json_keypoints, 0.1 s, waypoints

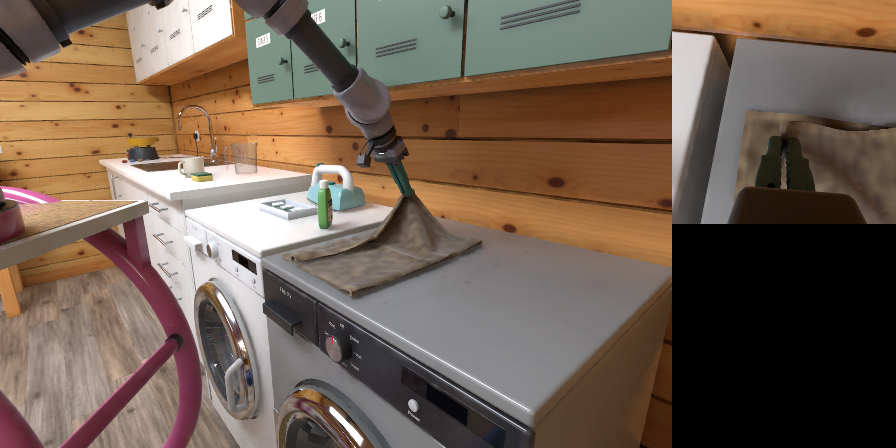R 842 459 117, 37 39 -84, 71 -70 -1, 4. Camera 792 -479 284, -13 96 -26, 99 13 -3
{"arm": {"points": [797.1, 412.2, 218.0, 833.3, 467.6, 117.2, 850.6, 450.5, 116.9]}}

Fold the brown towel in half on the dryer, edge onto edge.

{"arm": {"points": [810.2, 467.6, 156.8, 836.9, 511.7, 47.7, 854.5, 494.3, 47.8]}}
